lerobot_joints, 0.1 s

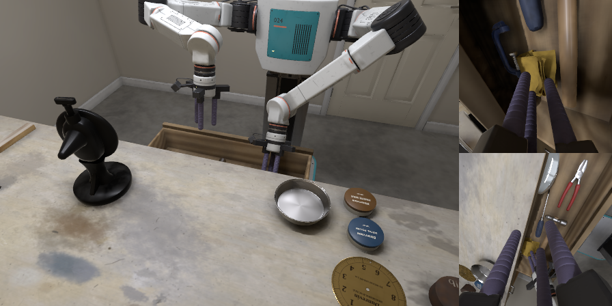R joints 108 50 77 107 -62 -95 -68, 632 -198 264, 24 0 -97, -43 -90 -11, 50. L joints 111 14 44 110 -111 -60 41, 623 32 73, 56 0 -83, -83 0 -56, 30. Torso joints 726. Camera 1317 115 790, -71 -24 -66, -30 95 -1
{"right_j1.pos": 108.4, "right_j2.pos": 49.6, "right_j3.pos": 76.5, "right_j4.pos": 107.3, "right_j5.pos": -61.8, "right_j6.pos": -95.0, "right_j7.pos": -68.0, "right_grip.pos": 43, "left_j1.pos": 110.6, "left_j2.pos": 14.2, "left_j3.pos": 43.5, "left_j4.pos": 109.9, "left_j5.pos": -110.6, "left_j6.pos": -60.1, "left_j7.pos": 41.0, "left_grip.pos": 26, "t1.pos": 726.4}

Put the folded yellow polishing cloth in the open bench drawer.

{"right_j1.pos": 108.4, "right_j2.pos": 49.6, "right_j3.pos": 76.5, "right_j4.pos": 107.2, "right_j5.pos": -61.9, "right_j6.pos": -95.0, "right_j7.pos": -68.0, "right_grip.pos": 43, "left_j1.pos": 116.6, "left_j2.pos": 16.4, "left_j3.pos": 45.6, "left_j4.pos": 112.8, "left_j5.pos": -99.7, "left_j6.pos": -59.6, "left_j7.pos": 33.1, "left_grip.pos": 26, "t1.pos": 726.4}
